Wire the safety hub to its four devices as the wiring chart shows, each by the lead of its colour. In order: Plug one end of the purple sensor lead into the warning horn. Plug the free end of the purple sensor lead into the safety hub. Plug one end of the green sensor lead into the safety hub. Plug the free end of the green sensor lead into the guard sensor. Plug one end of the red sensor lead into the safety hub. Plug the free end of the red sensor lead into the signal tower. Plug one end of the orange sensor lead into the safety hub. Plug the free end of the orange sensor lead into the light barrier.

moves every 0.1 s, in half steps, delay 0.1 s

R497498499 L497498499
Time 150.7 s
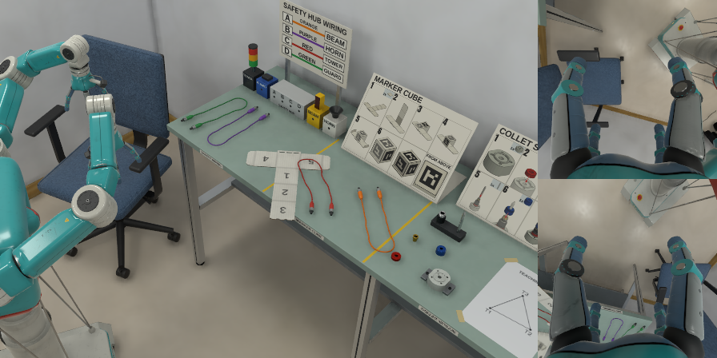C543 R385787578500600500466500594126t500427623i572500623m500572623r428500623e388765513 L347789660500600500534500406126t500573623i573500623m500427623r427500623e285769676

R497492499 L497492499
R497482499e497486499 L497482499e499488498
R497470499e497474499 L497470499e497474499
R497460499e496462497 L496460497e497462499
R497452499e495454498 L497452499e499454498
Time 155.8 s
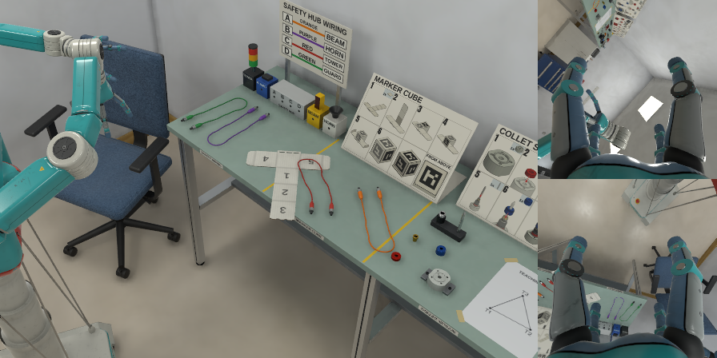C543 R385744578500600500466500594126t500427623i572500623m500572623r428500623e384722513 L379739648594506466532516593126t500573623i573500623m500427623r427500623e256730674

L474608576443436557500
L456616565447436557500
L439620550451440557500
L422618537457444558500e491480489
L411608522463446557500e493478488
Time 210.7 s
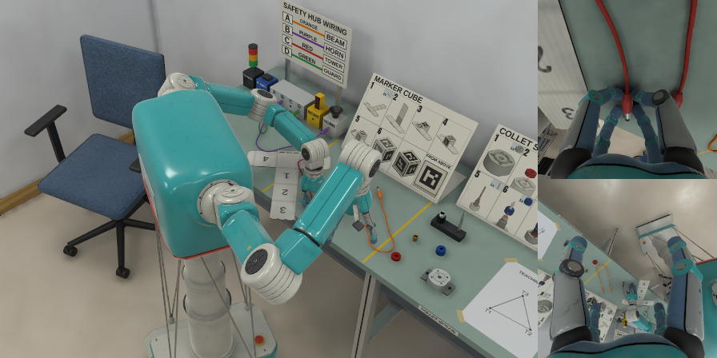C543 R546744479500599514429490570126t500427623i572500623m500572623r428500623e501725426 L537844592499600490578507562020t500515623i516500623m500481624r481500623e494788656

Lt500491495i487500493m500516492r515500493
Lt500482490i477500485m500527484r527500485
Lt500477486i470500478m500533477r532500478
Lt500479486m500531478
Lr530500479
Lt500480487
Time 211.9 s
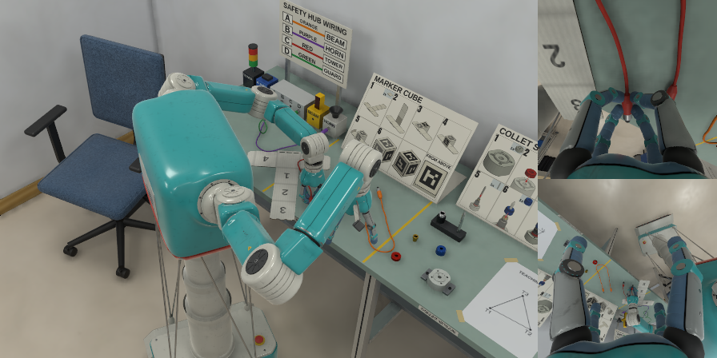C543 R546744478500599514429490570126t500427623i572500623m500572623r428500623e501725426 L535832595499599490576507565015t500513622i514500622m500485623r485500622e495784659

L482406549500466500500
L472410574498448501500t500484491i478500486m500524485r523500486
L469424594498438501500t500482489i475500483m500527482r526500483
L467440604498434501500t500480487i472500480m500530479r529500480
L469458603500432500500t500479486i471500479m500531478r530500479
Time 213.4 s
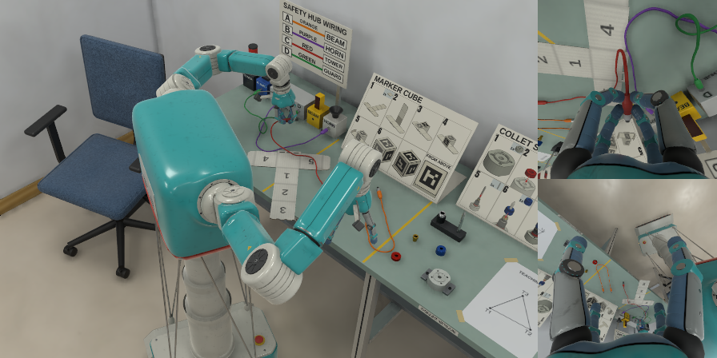C543 R546744478500599514429490570126t500427623i572500623m500572623r428500623e501725426 L515811672514599503417510554015t500513622i513500622m500485623r484500623e445770701

L480524602501432497500
L480534608502434499500
L480542608502442499500
L485552604502458499500t500484491i478500486m500524485r524500485
L493558598500474500500t500485492i480500488m499523487r522500487
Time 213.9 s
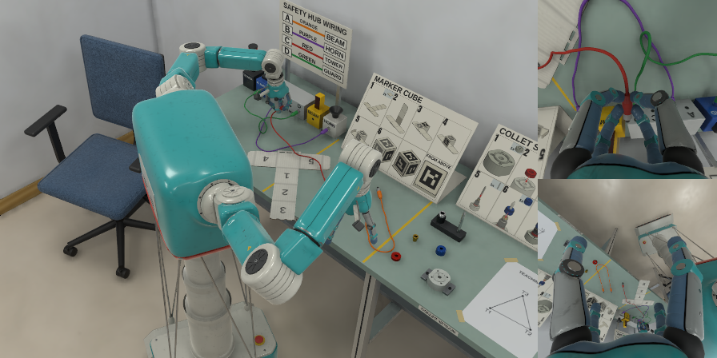C543 R546744478500599514429490570126t500427623i572500623m500572623r428500623e501725426 L511821699511599510401510508015t500513622i513500622m500485623r484500623e433770703

L500560576500488500500t500484491i478500486m499524485r524500485
L504558552t500482489i476500484m499527483r527500483
L507550532502500499500t500480487i473500481m499530479r529500480
L509536518t500482488i475500482m499528481r527500481
L506518508t500486492i480500488m499523487r522500487
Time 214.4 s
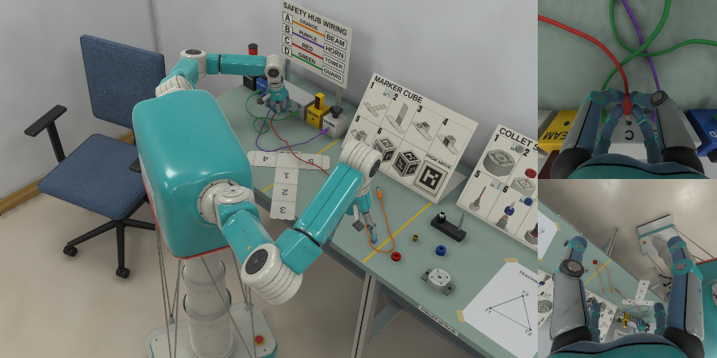C543 R546744479500599514429490570126t500427623i572500623m500572623r428500623e501725426 L513837713511599511401510503015t500513622i513500622m500485623r485500622e435777701

L501504502
Lm499523486
Lm499523486
hold
hold
L508496512
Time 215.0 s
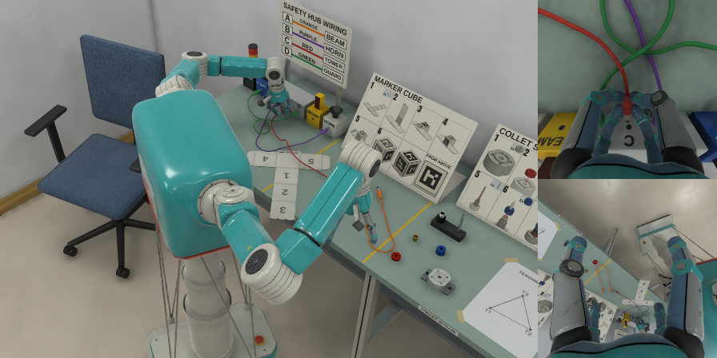C543 R546744479500599514429490570126t500427623i572500623m500572623r428500623e501725426 L513838713511599511401511503015t500513622i513500622m500485623r485500623e435777701

L516496523
L518496522
L513498513
L510498511
L507496510
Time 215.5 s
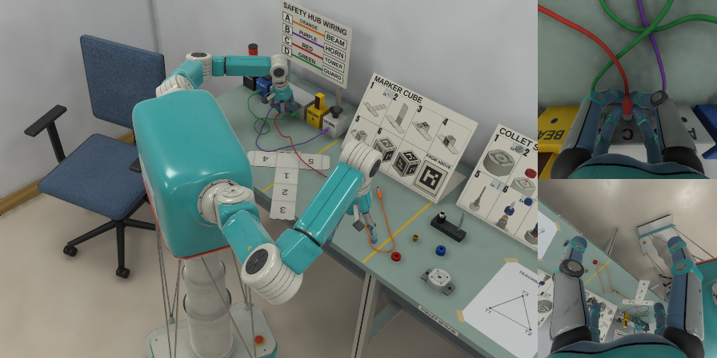C543 R546744478500599514429490570126t500427623i572500623m500572623r428500623e501725426 L517838718511599511401510503015t500513622i513500622m500485623r485500623e440778701

L505496506t500484491i478500487m499524485r523500486
Lt500482489i476500484m499527482r526500483
Lt500480487i473500481m499530479r529500480
Lt500479486i472500479m499531478r530500478
L503494505m499531478
L507494510503500496500i472500480m499530478r530500479
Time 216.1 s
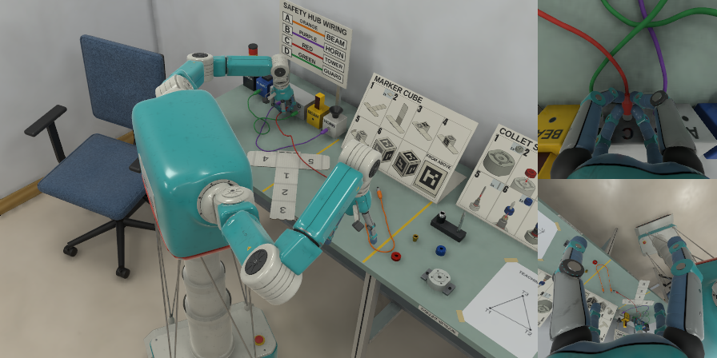C543 R546744478500599514429490570126t500427623i572500623m500572623r428500623e501725426 L517838718511599511401510503014t500513622i513500622m500485623r485500622e440778700

L512494514504500494500
L515494517507500492500
L516492519509500491500
L514494515
hold
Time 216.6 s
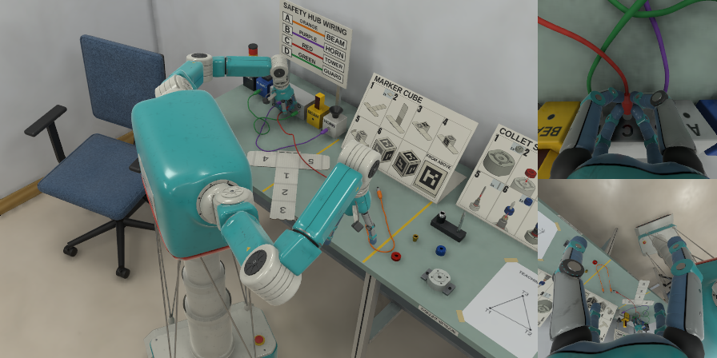C543 R546743478500599514429490570126t500427623i572500623m500572623r428500623e501725426 L518838719514598514401514504014t500513622i513500622m500485622r485500622e440779700

hold
hold
L504494504
L496494496
L495496494
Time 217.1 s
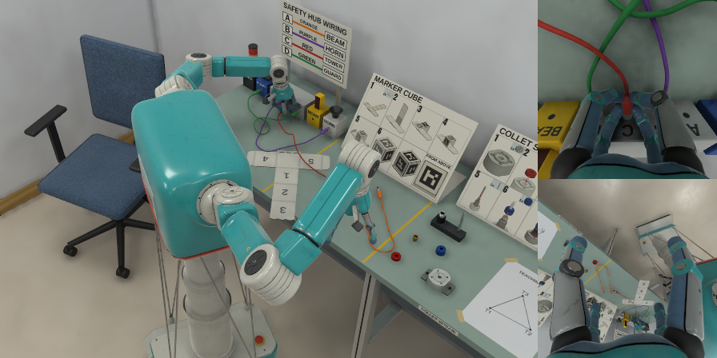C543 R546744479500599514429490570126t500427623i572500623m500572623r428500623e501725426 L518838719515598515401515504014t500512622i513500622m500485623r485500622e438778701

Lt500482488i475500482m500528481r527500481
Lt500481488i473500481m500530479r529500480
Lt500480487i472500480m500531478r530500478
Lt500485491i478500486m500525485r524500485
L496496497t500495497i492500496m500509496r509500496
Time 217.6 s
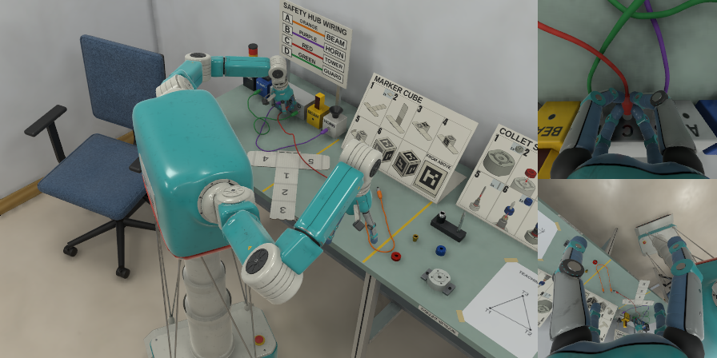C543 R546744479500599514429490570126t500427623i572500623m500572623r428500623e501725426 L518838719515598515401515504015t500513622i513500622m500485623r485500623e438778701

L497498499t500501500i501500500m500499500r499500500
Lt500502500i502500500m500498500r498500500
Lt500503500i503500500m500497500r497500500
Lt500504500i504500500m500497500r497500500
L499494498t500514500i514500500m500488499r488500499
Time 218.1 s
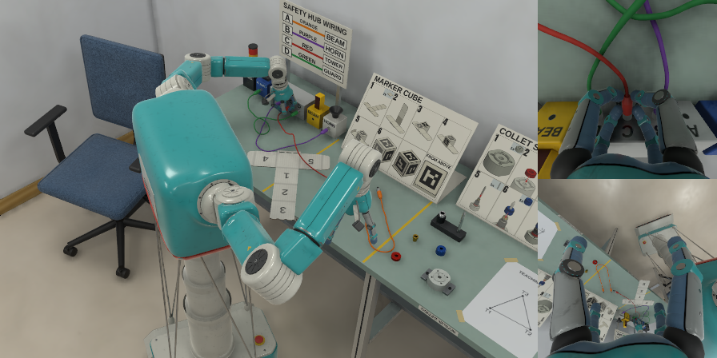C543 R546744479500599514429490570126t500427623i572500623m500572623r428500623e501725426 L518838719515598515401515504024t500517622i517500622m500480623r480500623e438779701

L496474488t500513501i513500501m500486499r487500500
L495452476m500490500r491500500
L502444454m500496501
L514446430500502500500
L526454409500510500500t500501500m500501500e529490499
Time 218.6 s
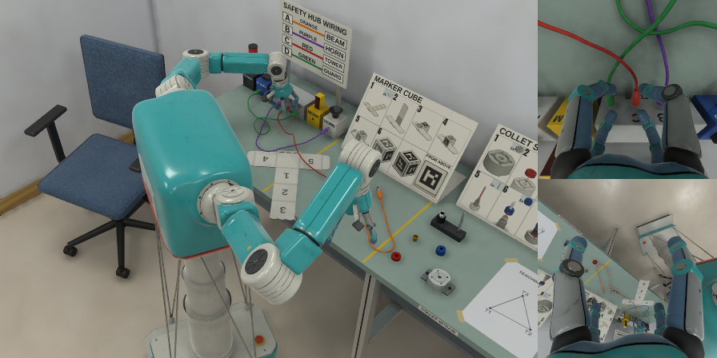C543 R546744478500599514429490570126t500427623i572500623m500572623r428500623e501725426 L518828709516598515401515504046t500529623i529500623m500469624r470500623e438775702

L537464394498520501500
L545468390497532504500
L551470392497544504500
L555476392497552504500
L555484392497558504500
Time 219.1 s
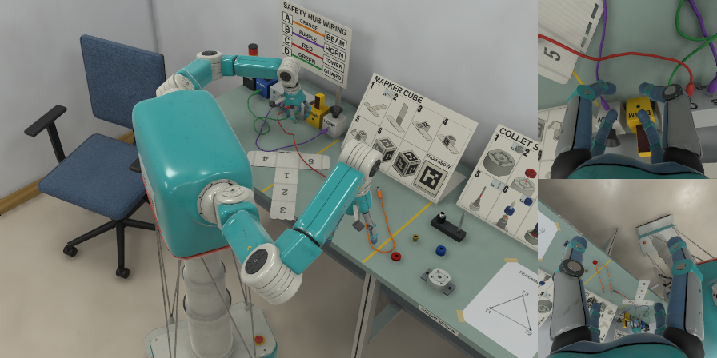C543 R546744479500599514429490570126t500427623i572500623m500572623r428500623e501725426 L531820679517598508408513537046t500530623i529500623m500470623r470500623e454776698

L558488393498562505500
L560492392498562505500
L559496390500562504500
L558502388500562504500
L559504390500560504500
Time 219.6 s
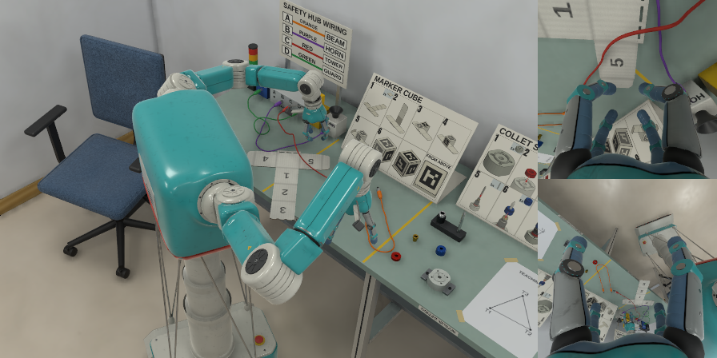C543 R546744479500599514429490570126t500427623i572500623m500572623r428500623e501725426 L547819648514599498444509582046t500530623i529500623m500470623r470500623e477777684

L560506392500558504500
L560516396501552502500
L557526400501546502500
L550530412503534501500
L542532427502520499500
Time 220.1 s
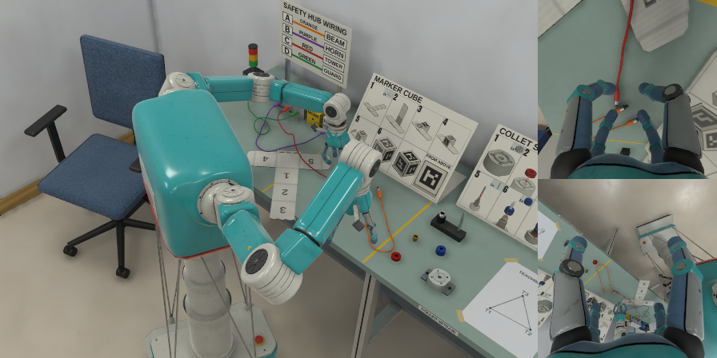C543 R546744478500599514429490570126t500427623i572500623m500572623r428500623e501725426 L563825620508600494486507599046t500530623i529500623m500470623r470500623e497777661

L528538448
L517538467
L508522485
hold
L498498501
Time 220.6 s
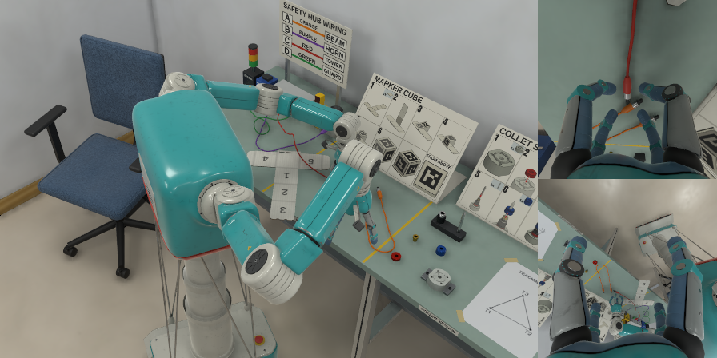C543 R546744478500599514429490570126t500427623i572500623m500572623r428500623e501725426 L567833612508599494489507599046t500530623i529500623m500470623r470500623e500779651

hold
L498496501
hold
L498510501t500495500i496500500m500505500r505500500
L495538503500502500500
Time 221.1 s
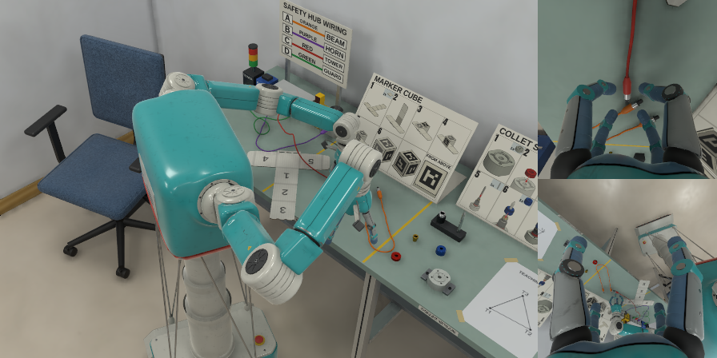C543 R546744478500599514429490570126t500427623i572500623m500572623r428500623e501725426 L567836613508599494489507599042t500528623i528500623m500472623r472500623e500780652

L493550504t500495500i495500500m500505500
L496542500t500495500i495500500m500505500r505500500
L498526496t500495500i495500500m500505500r505500500
L496510497t500495500i495500500m500505500
L497502499t500496500i496500500m500505500r505500500
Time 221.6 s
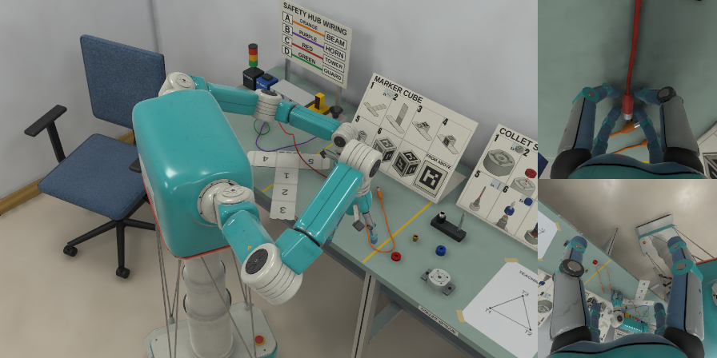C543 R546744478500599514429490570126t500427623i572500623m500572623r428500623e501725426 L566844613508599494490507599027t500520623i521500623m500479623r478500623e498784650

Lt500496500i496500500m500505500r505500500
Lt500496500i496500500m500505500r505500500
Lt500496501i496500501m500505500r505500500
Lt500496501i496500501m500501500r500500499
Lt500500501i496500500m500500499r500500499
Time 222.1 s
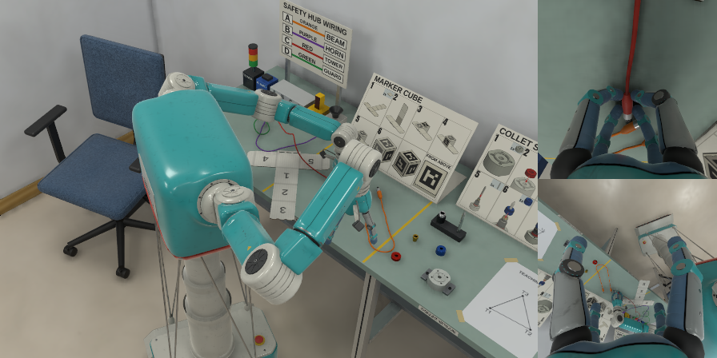C543 R546744478500599514429490570126t500427623i572500623m500572623r428500623e501725426 L566844613508599494490507599019t500515624i516500624m500482624r481500623e498784650

Lt500499500i499500500m500504499r503500499
Lt500491495i487500493m500517492r516500493
Lt500482490i476500485m500528484r527500485
Lt500477484i469500477m500533476r533500477
Lt500479485i471500478r531500478
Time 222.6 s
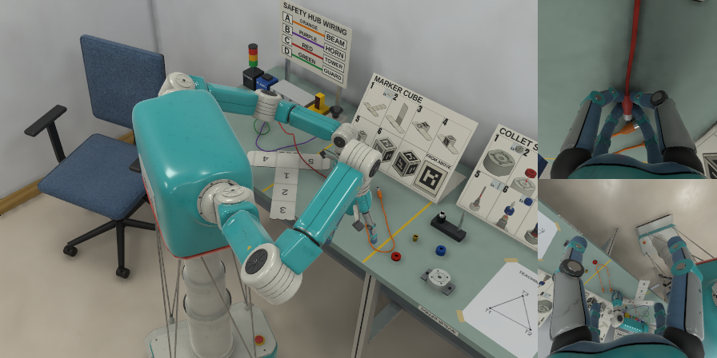C543 R546744479500599514429490570126t500427623i572500623m500572623r428500623e501725426 L567844613508599494490507599015t500513622i513500622m500485623r484500622e498784650

Lt500479486i471500479
hold
Lt500480487r530500479
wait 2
L477496516
L457488530
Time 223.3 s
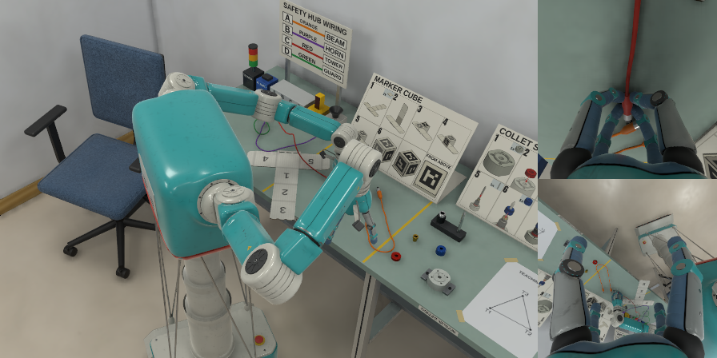C543 R546744478500599514429490570126t500427623i572500623m500572623r428500623e501725426 L566844613508599494490507599014t500512622i513500622m500485623r485500622e497785653

L457458530t500482489i474500482m500529480r528500482e475488562
L462424519t500486492i480500488m500524486r522500487
L451402518500498500500t500485491i478500486m500525484r524500486
L432396525500492500500t500482489i475500483m500528481r527500483
L416408538500484500500t500480487i473500480m500531478r529500480
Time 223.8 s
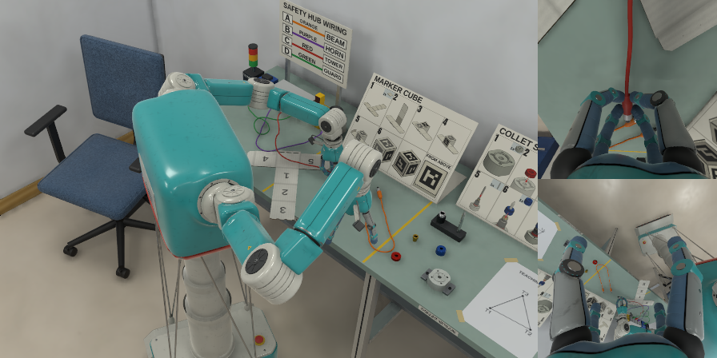C543 R546744478500599514429490570126t500427623i572500623m500572623r428500623e501725426 L551825621509599494487507599014t500513622i513500622m500485623r484500623e490779670

L404424546498478501500t500479486i472500479m500532477r531500478
L395440553498472501500
L388450558498470501500
L392460565500468500500e410472574
L395468573500464500500e398452573
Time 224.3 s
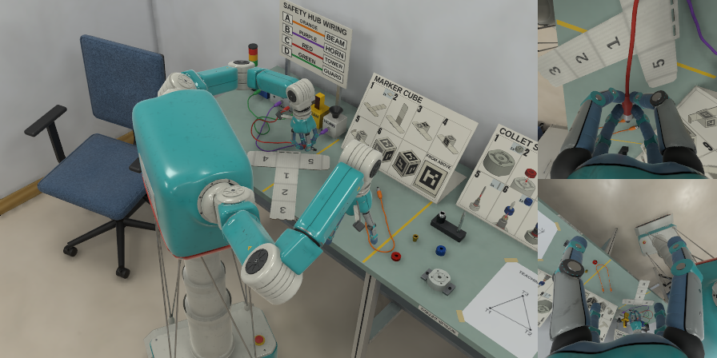C543 R546744479500599514429490570126t500427623i572500623m500572623r428500623e501725426 L526810634512599495466508594014t500512622i513500622m500485623r485500622e470774691

L402476576498462501500e388452563
L407482582498462501500
L412490591498462501500t500482489i475500483m499529480r527500482
L415496599500462500500t500486492i480500488m499524485r522500487
L418498599500460500500m499524485
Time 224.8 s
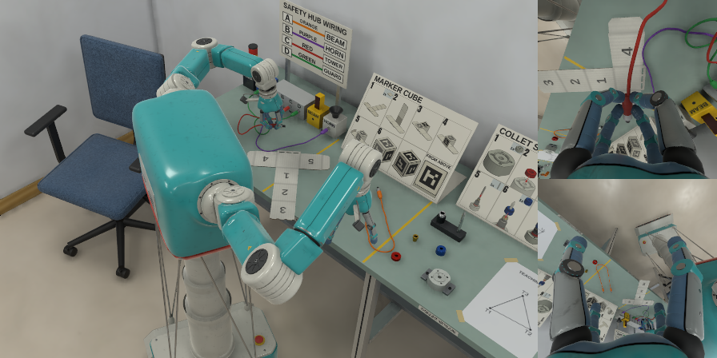C543 R546744479500599514429490570126t500427623i572500623m500572623r428500623e501725426 L498806661513599500432509573014t500512622i513500622m500485623r485500623e434760704

L419498597500460500500m499524485
L419502597500462500500m499524485
L418508599500462500500
L419512601502462499500
L424512603504464498500t500484491i479500487m499525484r524500486
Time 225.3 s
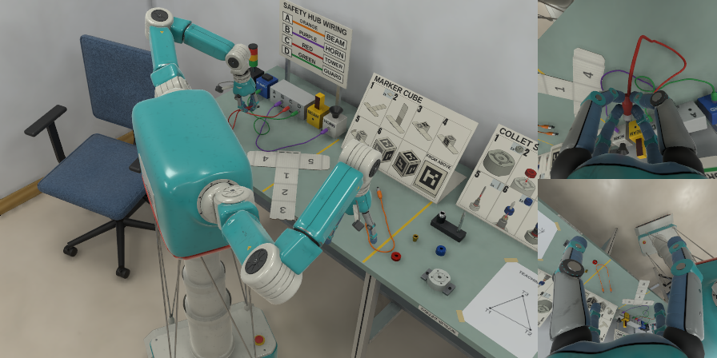C543 R546744478500599514429490570126t500427623i572500623m500572623r428500623e501725426 L476809688513599505410510543014t500513622i513500622m500485623r485500623e405724693

L434518609501466497500m499525484
L442526616501466497500t500486492i480500488m499524485r522500487
L456534618502468499500m499524485
L472538619502470499500t500483490i477500485m499527482r525500484
L485542617500474500500t500481488i475500483m499529480r528500481
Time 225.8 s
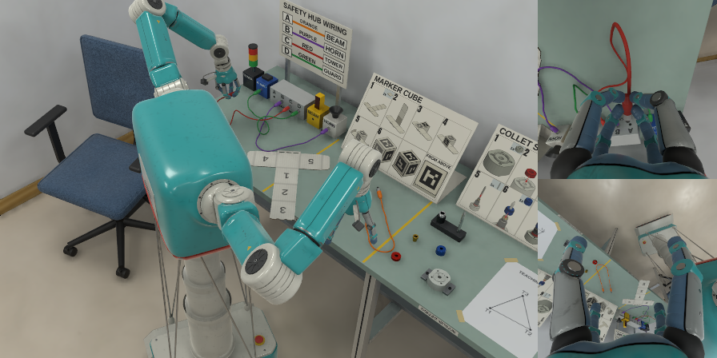C543 R546744478500599514429490570126t500427623i572500623m500572623r428500623e501725426 L463816717513599509402511517014t500513622i513500622m500485623r484500623e404720691

L493544620500478500500t500479486i472500480m499532477r531500478
L506544615502486499500t500480486m499532476
L519544609m499532476
L524544593m499532477
L525542572
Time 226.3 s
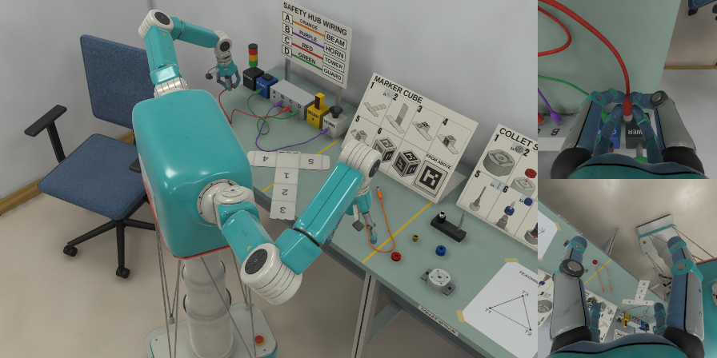C543 R546744478500599514429490570126t500427623i572500623m500572623r428500623e501725426 L465829748512599510401512503014t500512622i513500622m500485623r485500622e409747702

L525536550
L522526531m499532477
L513514516t500482489i475500483m499530479r528500481
Lt500487492i481499488m498524485r522499487
L500496500m498524485
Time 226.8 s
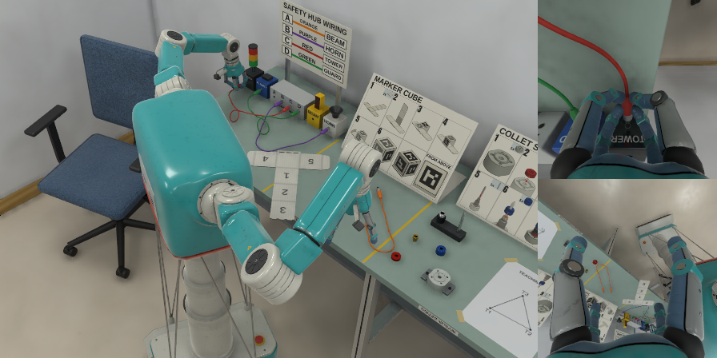C543 R546744479500599514429490570126t500427623i572500623m500572623r428500623e501725426 L469838758512599511401511503014t500512622i513500622m500485623r485500623e416759704

Li481499488m498524485
Lm498524485
L507496505502502499500m498524485
L512496510503504501500m498524485
L514498511m498524485
L513500512m498524485
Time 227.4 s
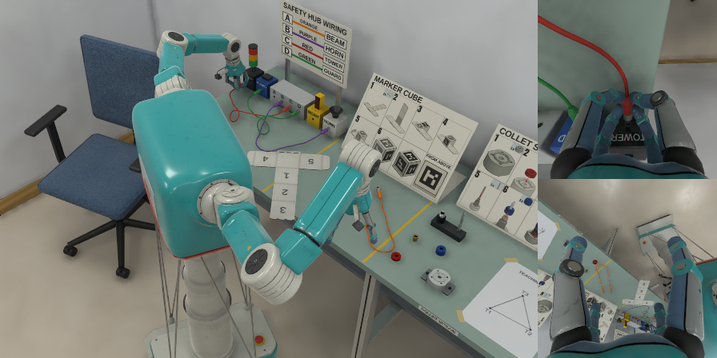C543 R546744479500599514429490570126t500427623i572500623m500572623r428500623e501725426 L472838760512599512401511505014t500512622i513500622m500485623r485500623e419761704

L511500513m498524485
L507498510m498524485
L507496505t500485491i479499487m498526483r524499485
Lt499483489i477499484m498528480r527499482
Lt499481488i474499482m498531478r530499480
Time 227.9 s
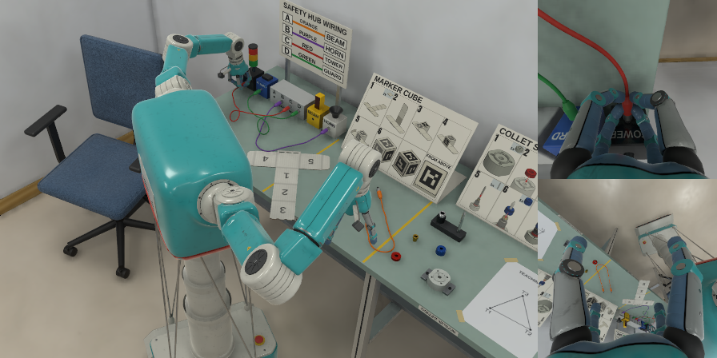C543 R546744478500599514429490570126t500427623i572500623m500572623r428500623e501725426 L473838762511599512401511505014t500512622i513500622m500485623r485500623e422763704

Lt499480486i473499480m498532476r531499478
L504494503t499480487i473499481m498531477
L508494507501500497500i473499481m498531477
L513492513503500496500i473499481m498531477r530499478
L517490516504500496500i473499481m498531477r530499478
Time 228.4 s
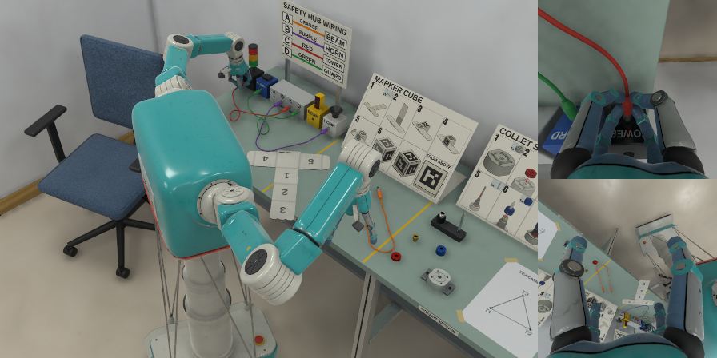C543 R546744478500599514429490570126t500427623i572500623m500572623r428500623e501725426 L474838763511599512401511505014t500512622i513500622m500485623r485500622e423764704

L520492517505500493500i473499481m498531477
L516492514i473499481m498532477r530499478
Li472500479m500531477
hold
hold
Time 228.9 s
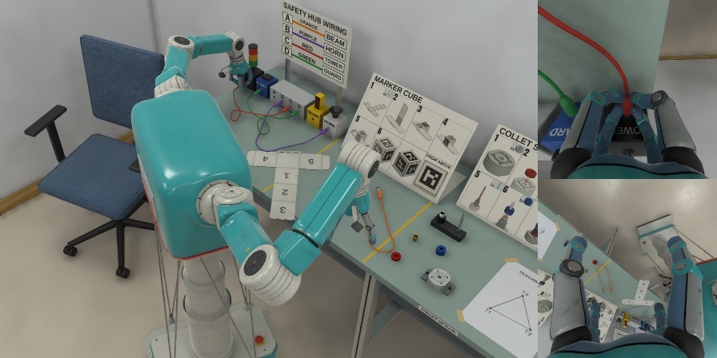C543 R546743478500599514429490570126t500427623i572500623m500572623r428500623e501725426 L475838763513598513401512505014t500512622i513500622m500485623r485500622e423764704

L505494502
L496496493
L496496493
hold
hold
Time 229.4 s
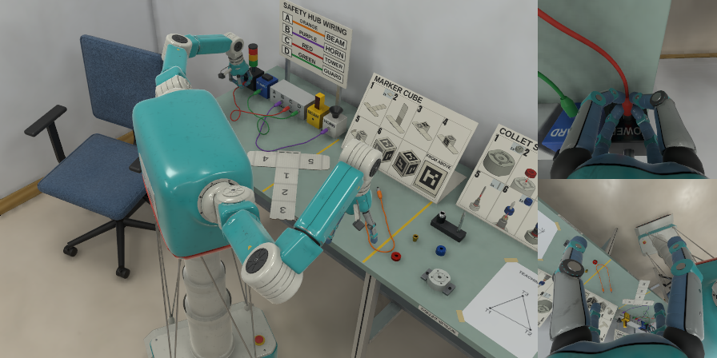C543 R546744479500599514429490570126t500427623i572500623m500572623r428500623e501725426 L474838763514598514401514505013t500512622i512500621m500485623r485500622e420763704

hold
L498496496i473500480
Lt500489492i482500488m500522486r521500486
L499496498t500505499i501500498m500502497r502500497
Lt500516501i516500501m500487500r488500500
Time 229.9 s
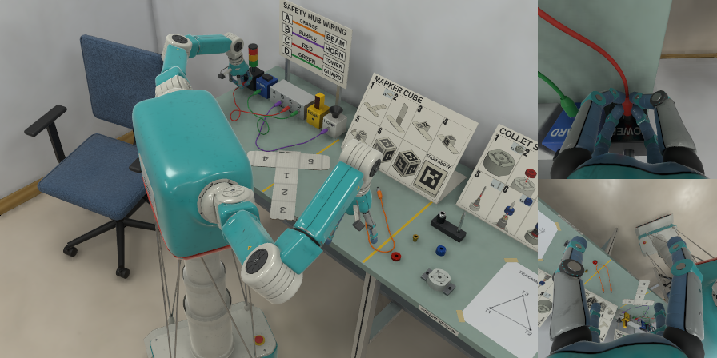C543 R546744479500599514429490570126t500427623i572500623m500572623r428500623e501725426 L474838763514598514401514505014t500512621i512500621m500485623r484500623e421763704

Lt500518502i518500502m500484500r485500501
L498492496t500515502i519500503m500483501r485500501
L497472486t500506501i509500502m500491501r491500501
L497448472i503500500m500498500r494500500
L504440446i499500500m500501500r499500500
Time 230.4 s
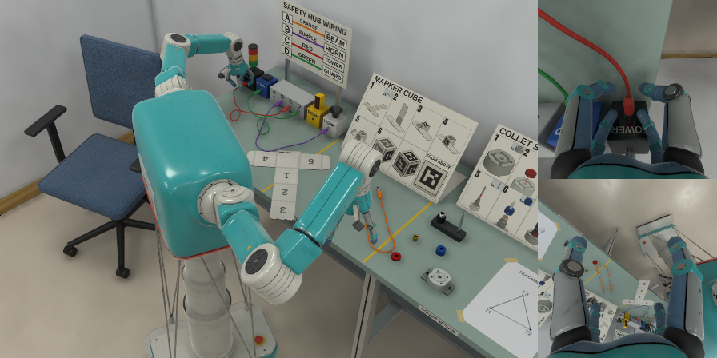C543 R546744479500599514429490570126t500427623i572500623m500572623r428500623e501725426 L474832760515598514401514505049t500531623i531500623m500469623r468500623e417758704

L517442422t500499500r501500500
L533444405r502500500
L546446396498498501500r502500500
L551452392498490501500
L553456391500482500500
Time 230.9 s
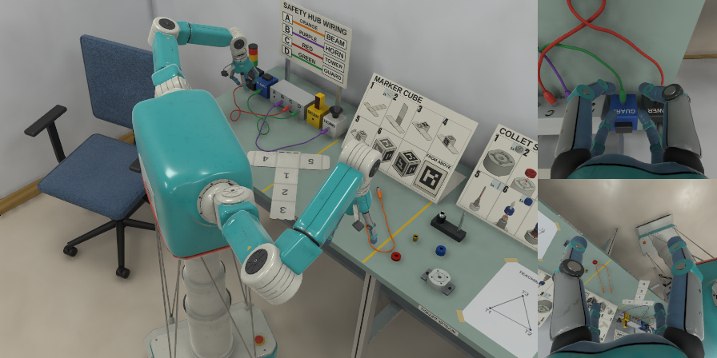C543 R546744478500599514429490570126t500427623i572500623m500572623r428500623e501725426 L484818734514598515401514502047t500530623i530500623m500470623r470500623e411744702

L556458389500476500500e522496504
L558462388499472498500e538516510
L562468391499470498500e549536513
L562472393497468499500e572548513
L562472393498466501500e586550511
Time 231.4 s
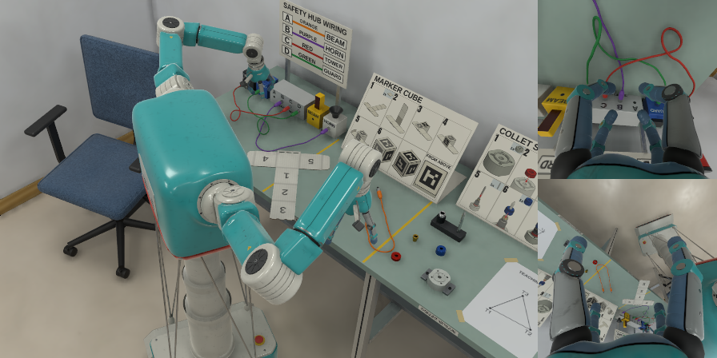C543 R546744479500599514429490570126t500427623i572500623m500572623r428500623e501725426 L499809703510598518404514476047t500530623i530500623m500470623r470500623e423750704

L562474386500466500500e602548503
L561476385500464500500
L562476386499464498500
L564478387499464498500e626502470
L568478390500464500500e624466462
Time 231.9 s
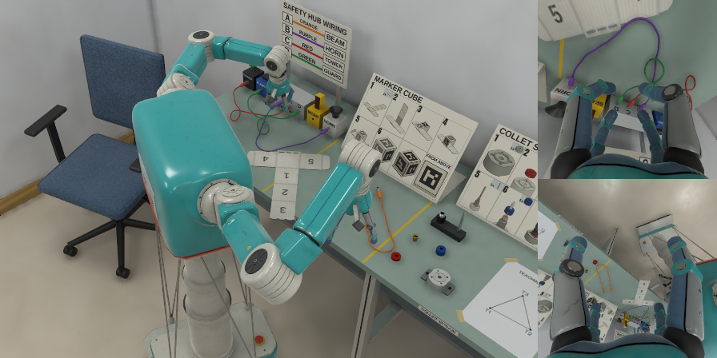C543 R546744479500599514429490570126t500427623i572500623m500572623r428500623e501725426 L515804675505598520415514449047t500530623i530500623m500470623r470500623e454759701

L570480393500466500500e619456452
L569486396499468498500e613460439
Re500502500 L570492393499470498500e607464428
L572498390499470498500e605482414
L572506390500474500500e595502408
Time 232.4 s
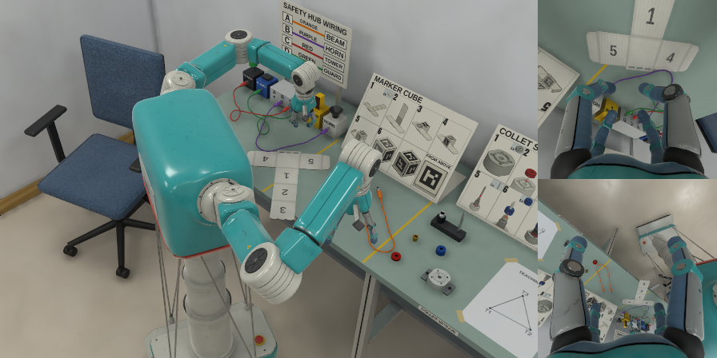C543 R546744479500599514429490570126t500427623i572500623m500572623r428500623e501725426 L534801646498598521435515426047t500530623i530500623m500470623r470500623e486750682

L571510397499478498500
L560520410499486498500
L545530421499494498500
L530538444
L517540471
